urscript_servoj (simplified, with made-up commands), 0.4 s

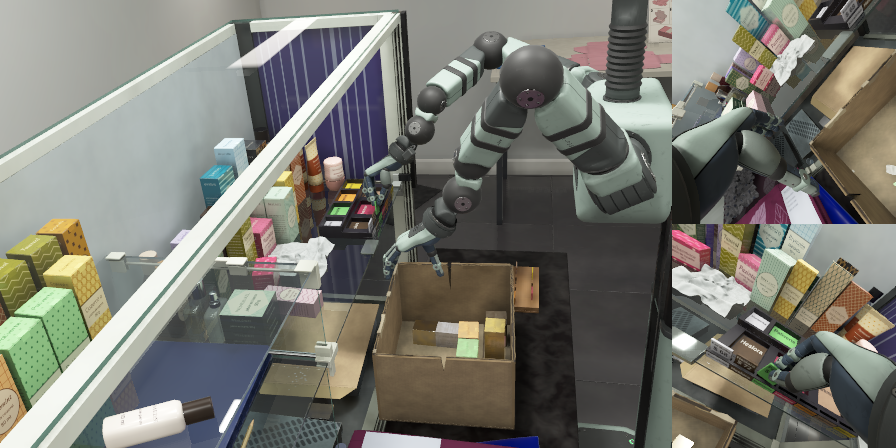R joints 112 33 61 102 42 18 -12, 580 -94 361, 5 33 -94, 100 -9 2, 0, tips 13 33 104, 17 44 106, 3 46 105, -11 39 102. L joints 152 27 14 138 26 22 -9, 436 225 368, 1 0 -100, -100 -1 -1, 81, tips 13 10 103, 18 -89 104, 3 -89 105, -11 -90 102. Torso joints 824. Base. Camera 221 1354 1093, 27 -84 -46, -96 -25 -11
right: servoj([1.9550, 0.5793, 1.0585, 1.7819, 0.7286, 0.3119, -0.2182])
right: rq_move(255)
right: set_thumb([0.013, 0.033, 0.104])
right: set_index([0.017, 0.044, 0.106])
right: set_middle([0.003, 0.046, 0.105])
right: set_ring([-0.011, 0.039, 0.102])
left: servoj([2.6599, 0.4690, 0.2362, 2.4014, 0.4500, 0.3758, -0.1559])
left: rq_move(0)
left: set_thumb([0.013, 0.010, 0.103])
left: set_index([0.018, -0.089, 0.104])
left: set_middle([0.003, -0.089, 0.105])
left: set_ring([-0.011, -0.090, 0.102])
set_torso([0.824])
set_base([0.000, 0.000, 0.0000])

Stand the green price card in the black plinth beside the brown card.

right: servoj([1.9522, 0.5759, 1.0570, 1.7703, 0.7253, 0.3078, -0.2234])
right: set_thumb([0.014, 0.041, 0.102])
right: set_index([0.017, 0.038, 0.104])
right: set_middle([0.003, 0.043, 0.103])
left: servoj([2.6597, 0.4681, 0.2368, 2.4009, 0.4502, 0.3753, -0.1552])
